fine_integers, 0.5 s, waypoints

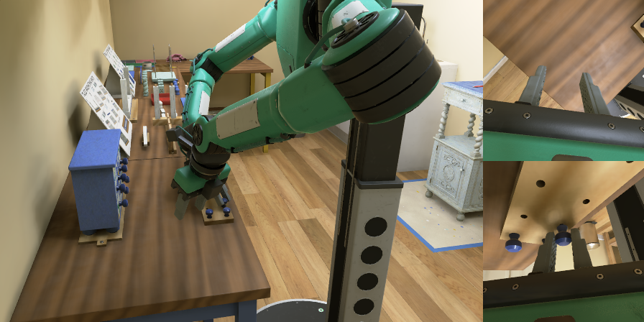R 309 -13 39, -43 39 -82, -67 -74 0, 20. L 390 297 185, 29 -31 -90, -74 -68 0, 46. Base. Camera 343 1092 625, -7 -92 -39, -100 7 1
30935,-1345,3857,-26124,10082,8290,2031,39004,29710,18494,26608,-11687,5951,4617,0,0,0

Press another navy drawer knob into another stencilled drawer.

32779,-2174,6953,-27245,9353,6709,1028,39001,29719,18506,26616,-11693,5948,4617,0,-1,1
